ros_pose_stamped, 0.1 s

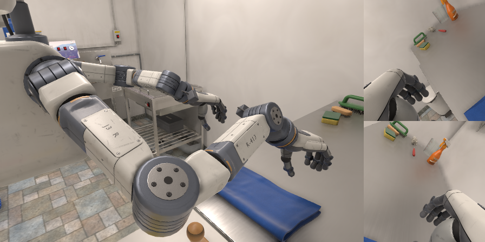R 519 -417 101, 23 -7 -97, 93 -27 24, 42, tips 15 18 124, 21 75 125, 4 76 125, -13 75 122, -27 78 109. L 499 -126 133, 28 -5 -96, -94 17 -28, 42, tips 15 -18 124, 21 -75 125, 4 -76 125, -12 -76 122, -28 -78 109. Camera 3 -632 441, 53 75 -39, 80 -59 -4
right_pose: {position: {x: 0.5192, y: -0.4172, z: 0.1009}, orientation: {x: 0.792, y: 0.597, z: 0.072, w: 0.099}}
right_gripper: {position: 0.0421}
right_thumb: {thumb_x: 0.0154, thumb_y: 0.0183, thumb_z: 0.1241}
right_index: {index_x: 0.0212, index_y: 0.0752, index_z: 0.1253}
right_middle: {middle_x: 0.0038, middle_y: 0.0756, middle_z: 0.1252}
right_ring: {ring_x: -0.0127, ring_y: 0.0753, ring_z: 0.1216}
right_little: {little_x: -0.0272, little_y: 0.0779, little_z: 0.1091}
left_pose: {position: {x: 0.4995, y: -0.1264, z: 0.1328}, orientation: {x: -0.635, y: 0.759, z: -0.110, w: 0.093}}
left_gripper: {position: 0.0420}
left_thumb: {thumb_x: 0.0153, thumb_y: -0.0184, thumb_z: 0.1241}
left_index: {index_x: 0.0208, index_y: -0.0751, index_z: 0.1252}
left_middle: {middle_x: 0.0041, middle_y: -0.0756, middle_z: 0.1253}
left_ring: {ring_x: -0.0121, ring_y: -0.0760, ring_z: 0.1215}
left_little: {little_x: -0.0277, little_y: -0.0777, little_z: 0.1091}

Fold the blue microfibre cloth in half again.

right_pose: {position: {x: 0.5129, y: -0.3973, z: 0.1069}, orientation: {x: 0.838, y: 0.534, z: 0.064, w: 0.094}}
right_gripper: {position: 0.0422}
right_thumb: {thumb_x: 0.0153, thumb_y: 0.0178, thumb_z: 0.1242}
right_index: {index_x: 0.0212, index_y: 0.0756, index_z: 0.1255}
right_middle: {middle_x: 0.0038, middle_y: 0.0755, middle_z: 0.1253}
right_ring: {ring_x: -0.0124, ring_y: 0.0749, ring_z: 0.1218}
left_pose: {position: {x: 0.4842, y: -0.0916, z: 0.1445}, orientation: {x: -0.648, y: 0.753, z: -0.089, w: 0.075}}
left_gripper: {position: 0.0423}
left_thumb: {thumb_x: 0.0151, thumb_y: -0.0178, thumb_z: 0.1245}
left_index: {index_x: 0.0209, index_y: -0.0759, index_z: 0.1259}
left_middle: {middle_x: 0.0041, middle_y: -0.0757, middle_z: 0.1253}
left_little: {little_x: -0.0276, little_y: -0.0778, little_z: 0.1091}
